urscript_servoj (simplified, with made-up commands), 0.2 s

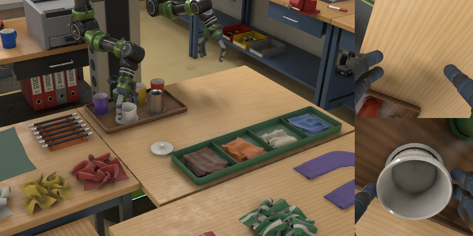R joints -11 -6 102 -36 -79 -113, 459 -212 52, 1 0 -100, -58 82 0, 91, tips 0 -55 145, 12 54 147, -12 53 147. L joints 5 -23 134 -12 -72 -163, 370 266 157, 0 0 -100, 92 38 0, 78, tips 0 48 145, 12 -47 146, -12 -47 146. Torso joints 711. Base. Camera 2008 -921 1003, -74 45 -50, 52 86 1
right: servoj([-0.1943, -0.1074, 1.7856, -0.6369, -1.3826, -1.9640])
right: rq_move(70)
right: set_thumb([0.000, -0.055, 0.145])
right: set_index([0.012, 0.054, 0.147])
right: set_middle([-0.012, 0.053, 0.147])
left: servoj([0.0826, -0.3966, 2.3344, -0.2054, -1.2645, -2.8390])
left: rq_move(98)
left: set_thumb([0.000, 0.048, 0.145])
left: set_index([0.012, -0.047, 0.146])
left: set_middle([-0.012, -0.047, 0.146])
set_torso([0.711])
set_base([0.000, 0.000, 0.0000])

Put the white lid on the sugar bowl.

right: rq_move(51)
right: set_thumb([0.000, -0.059, 0.145])
right: set_index([0.012, 0.059, 0.147])
right: set_middle([-0.012, 0.058, 0.146])
left: rq_move(97)
left: set_thumb([0.000, 0.049, 0.145])
left: set_index([0.012, -0.048, 0.146])
